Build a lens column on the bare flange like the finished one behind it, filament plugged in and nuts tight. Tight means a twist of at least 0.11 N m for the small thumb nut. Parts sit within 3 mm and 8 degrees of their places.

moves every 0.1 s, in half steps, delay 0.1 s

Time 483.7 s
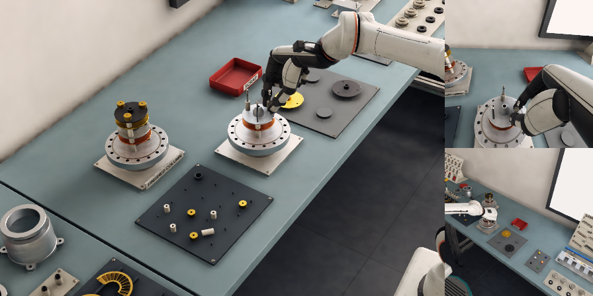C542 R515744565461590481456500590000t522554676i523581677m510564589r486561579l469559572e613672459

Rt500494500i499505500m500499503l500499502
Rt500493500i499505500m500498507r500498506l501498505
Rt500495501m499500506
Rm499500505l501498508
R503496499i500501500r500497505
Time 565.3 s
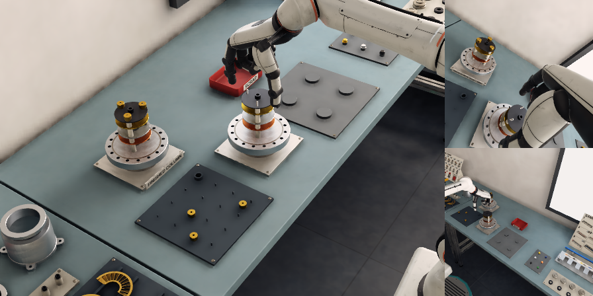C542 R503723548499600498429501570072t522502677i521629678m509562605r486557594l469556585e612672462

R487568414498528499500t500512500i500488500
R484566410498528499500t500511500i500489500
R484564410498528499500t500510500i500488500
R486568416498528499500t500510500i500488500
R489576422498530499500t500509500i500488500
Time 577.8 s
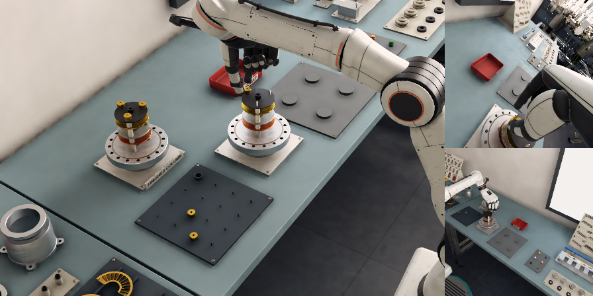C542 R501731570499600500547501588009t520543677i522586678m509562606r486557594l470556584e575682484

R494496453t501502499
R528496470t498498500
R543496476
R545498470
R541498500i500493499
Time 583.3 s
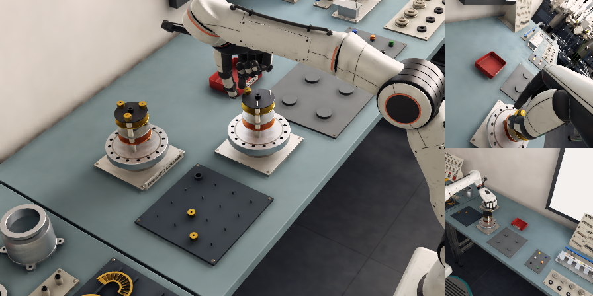C542 R498731563499600500547501588005t523548676i522586678m509562606r486557594l470556584e574682483

R543500481t498499500
R544504472
R539500499i499494499
R534496538i500497500
R507500541
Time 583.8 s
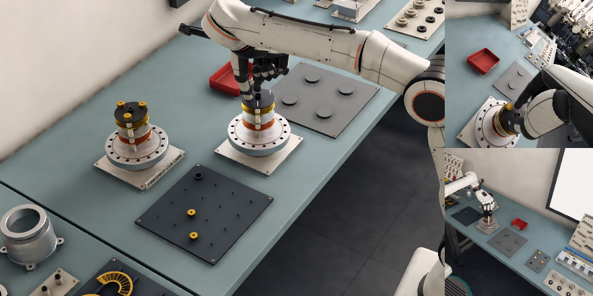C542 R508731562498600501547500588006t522547676i522587678m509562606r486557594l470556584e583678478

R476502523
R461506524
R462502527t507502500
R462502499t512506500
R468500463t507508499
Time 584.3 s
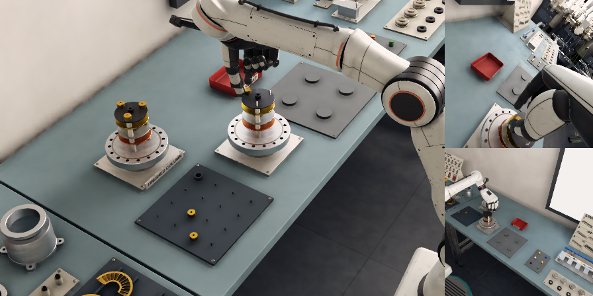C542 R501731569499600500547501588009t521543677i522586678m509562606r486557594l470556584e576682483

R495496456t501502500
R530498471t498500500
R543498476t497499500
R547502469
R542500499
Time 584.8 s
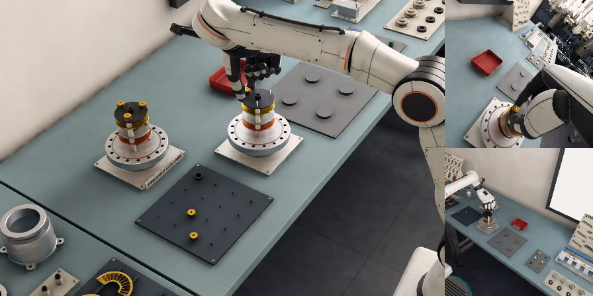C542 R504731561498600500547500588008t522547677i522591679m509562606r486557594l470556584e579679479

R533500539i500495499
R505500544i500499500
R475500527
R462504527i500501500
R462502527t507504500
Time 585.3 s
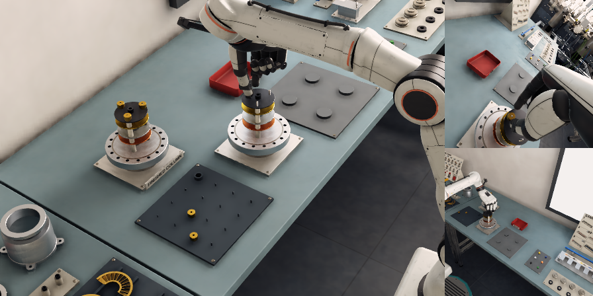C542 R505731567499600499547501588011t514541677i522586678m509562606r486557594l470556584e580679481

R463500500t509509499
R469496462t505508498
R498494455t500501500
R534498473t498499500
R546500480
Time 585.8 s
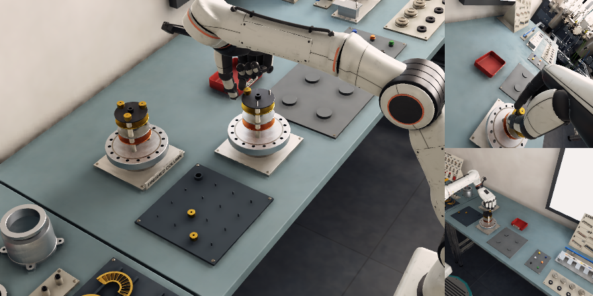C542 R499731563499600501547500588005t523547676i523585678m509562606r486557594l470556584e575682482

R548504472t499499500i498501500
R541504500i499495499
R533500539
R506502542
R475502525
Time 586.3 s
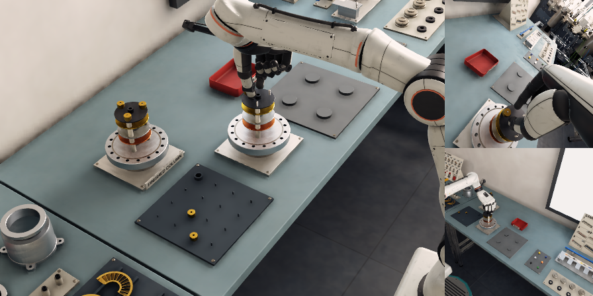C542 R509731565498600500547501588008t521544677i522586678m509562606r486557594l469556584e583678479

R462506522i500501500
R463504525
R463508497t513506500
R471506463t509510499
R500496456t502503500
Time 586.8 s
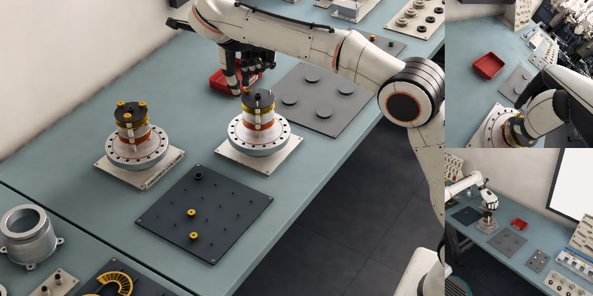C542 R499732567499600499547501588007t523546677i522586678m509562606r486557594l470556584e574682484

R531496474t498500500
R542498478
R541498468t498499500i499496499
R524500474
hold
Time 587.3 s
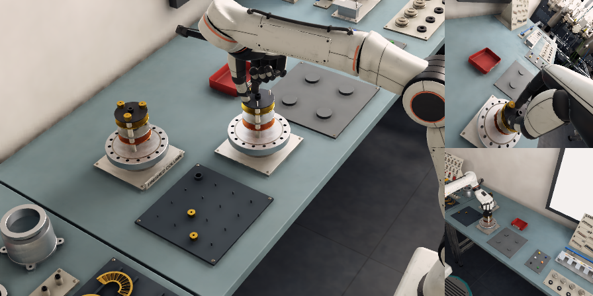C542 R506731559498600501547500588007t522547677i522588678m509562606r486557594l469556584e583678478

hold
hold
R517504526
R527504550
R502502545
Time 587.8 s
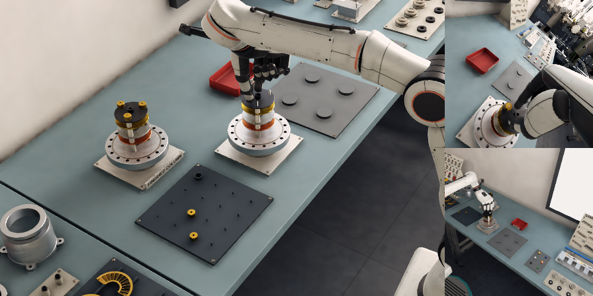C542 R507731561499600501547500588006t522547677i522587678m509562606r486557594l469556584e583677478

R471502527
R459506523
R463504525t508502500
R483504502t511507499
R505502471t506506499i500502500
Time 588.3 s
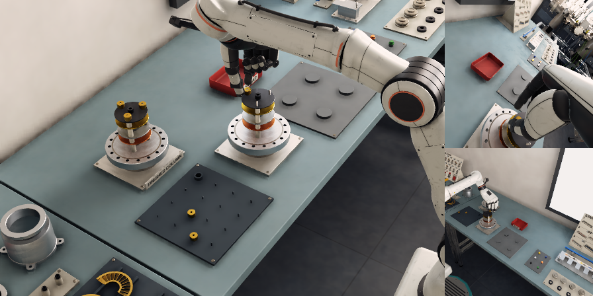C542 R501732569499600500547501588009t521544677i522587678m509562606r486557594l470556584e576682483

R513494466t501500500
R509494484t498498500i500501500
hold
hold
hold
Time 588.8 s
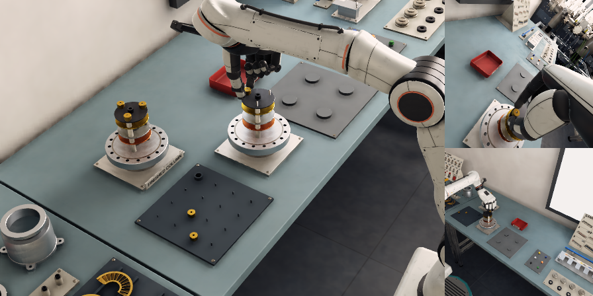C542 R503731564499600500547500588009t522545676i522588678m509562606r486557594l470556584e578680481

hold
R503474495t499497500i499504500
R500454484
R482464455t500497500
R462496425
R454520412
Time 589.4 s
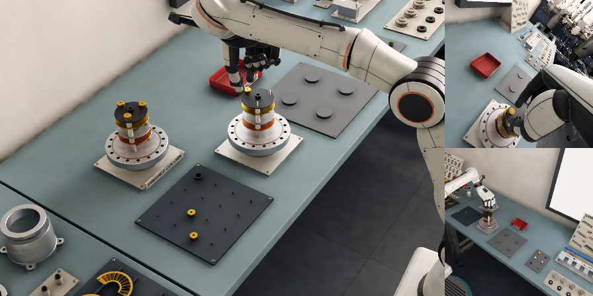C542 R501725560498600500547501588013t521542676i521591678m509562606r486557594l470556584e578680480

R456532411500502500500
R461540416
R466542421
R464544422
R460544420
